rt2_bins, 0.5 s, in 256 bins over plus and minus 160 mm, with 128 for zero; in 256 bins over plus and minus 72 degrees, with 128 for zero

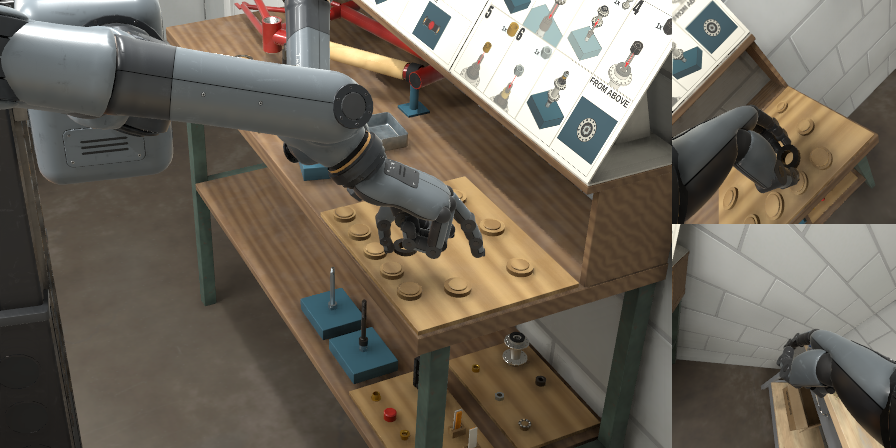R 378 -389 363, 9 -3 -100, 94 -34 9, 0, tips 35 77 95, 30 110 121, 6 40 65, -13 38 60. L 489 25 84, 0 0 -100, -100 0 0, 34, tips 17 -19 124, 26 -70 125, 6 -69 124, -13 -42 58. Base. Camera 53 -1368 1094, 19 81 -56, 97 -22 0

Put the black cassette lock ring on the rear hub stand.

0 128 128 128 128 128 128 255 128 128 128 128 128 128 128 128 128 128 128 128 125 156 132 128 128 137 205 128 128 128 128 128 128 128 128 128 128 128 128 128 128 128
